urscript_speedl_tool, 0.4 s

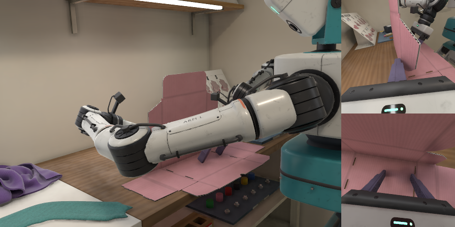R 125 361 1032, -37 85 37, 70 0 71, 89. L -46 279 977, 72 41 56, 61 0 -79, 0. Base. Camera 380, -1 20 98, 100 4 0

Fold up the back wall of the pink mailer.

speedl(in_tool([0.000, 0.000, 0.000, 0.00, 0.00, 0.00]), a=5) # right
rq_move(77) # right
speedl(in_tool([-0.025, -0.025, -0.064, 0.09, -0.04, -0.05]), a=5) # left
rq_move(254) # left
set_base([0.000, 0.000, 0.000])
